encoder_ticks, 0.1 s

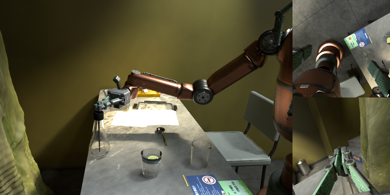R joints 13 41 50 65 100 -65 -74, 590 -748 969, 98 21 -1, 21 -98 0, 5. L joints 107 26 -49 88 107 -115 92, 505 -75 1271, 0 0 -100, 0 -100 0, 138. Torso joints 418. Camera 1224 -25 1329, -76 -57 -31, -61 79 4
2193,2514,2621,2792,3183,1311,1201,5,3264,2349,1489,3053,3264,739,3092,138,418

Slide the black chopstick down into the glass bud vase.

2194,2513,2621,2788,3183,1311,1197,0,3264,2349,1488,3052,3264,739,3091,138,418
